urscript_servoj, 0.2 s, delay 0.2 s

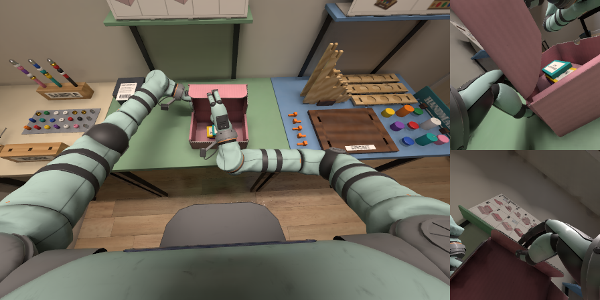R joints 48 27 -74 112 -43 -91 125, 481 22 198, 95 25 -21, 22 -1 98, 11, tips 12 29 103, 19 51 106, 4 53 106. L joints 62 22 -35 40 139 -94 -50, 560 55 47, -21 -42 -88, -5 91 -42, 33, tips 13 -16 105, 18 -63 105, 3 -62 105. Torso joints 240. Base. Camera 129 -3 545, 45 -3 -89, -4 -100 1
servoj([0.8310, 0.4699, -1.2853, 1.9494, -0.7562, -1.5957, 2.1836]) # right
rq_move(222) # right
set_thumb([0.012, 0.029, 0.103]) # right
set_index([0.019, 0.051, 0.106]) # right
set_middle([0.004, 0.053, 0.106]) # right
servoj([1.0827, 0.3917, -0.6116, 0.6996, 2.4251, -1.6383, -0.8784]) # left
rq_move(149) # left
set_thumb([0.013, -0.016, 0.105]) # left
set_index([0.018, -0.063, 0.105]) # left
set_middle([0.003, -0.062, 0.105]) # left
set_torso([0.240])
set_base([0.000, 0.000, 0.0000])

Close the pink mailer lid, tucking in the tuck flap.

servoj([0.8365, 0.5099, -1.0981, 2.2363, -0.2338, -1.5810, 1.9766]) # right
rq_move(97) # right
set_thumb([0.012, 0.009, 0.105]) # right
set_index([0.018, 0.072, 0.105]) # right
set_middle([0.004, 0.071, 0.105]) # right
servoj([1.0820, 0.3933, -0.6112, 0.7031, 2.4250, -1.6374, -0.8777]) # left
set_thumb([0.013, -0.016, 0.104]) # left
set_index([0.018, -0.062, 0.105]) # left
set_base([0.000, 0.000, 0.0001])
